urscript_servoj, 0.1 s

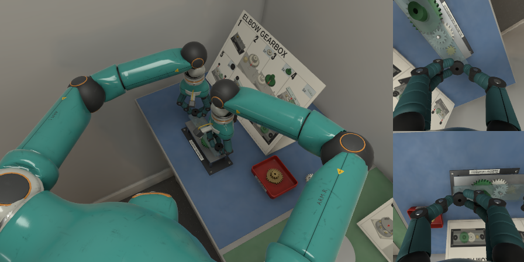R joints 98 40 -79 95 -89 82 -155, 462 -31 110, 0 1 -100, 63 77 1, 18, tips 0 -18 145, 12 17 146, -12 18 146. L joints 87 33 -57 70 -104 97 155, 565 90 109, -1 0 -100, -23 97 1, 17, tips 0 17 145, 12 -16 146, -12 -18 146. Torso joints 464. Base. Camera -32 -160 895, 54 22 -81, 37 -93 -1
servoj([1.7185, 0.6908, -1.3874, 1.6557, -1.5487, 1.4370, -2.7027]) # right
rq_move(219) # right
set_thumb([0.000, -0.018, 0.145]) # right
set_index([0.012, 0.017, 0.146]) # right
set_middle([-0.012, 0.018, 0.146]) # right
servoj([1.5106, 0.5844, -1.0001, 1.2226, -1.8192, 1.6965, 2.7003]) # left
rq_move(220) # left
set_thumb([0.000, 0.017, 0.145]) # left
set_index([0.012, -0.016, 0.146]) # left
set_middle([-0.012, -0.018, 0.146]) # left
set_torso([0.464])
set_base([0.000, 0.000, 0.0000])

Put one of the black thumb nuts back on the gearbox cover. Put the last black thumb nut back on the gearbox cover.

servoj([1.7141, 0.6889, -1.3902, 1.6547, -1.5537, 1.4329, -2.7029]) # right
rq_move(250) # right
set_thumb([0.000, -0.005, 0.140]) # right
set_index([0.012, 0.006, 0.143]) # right
set_middle([-0.012, 0.005, 0.142]) # right
servoj([1.5056, 0.5817, -1.0031, 1.2197, -1.8230, 1.6904, 2.6989]) # left
rq_move(250) # left
set_thumb([0.000, -0.002, 0.136]) # left
set_index([0.012, -0.002, 0.140]) # left
set_middle([-0.012, 0.000, 0.139]) # left
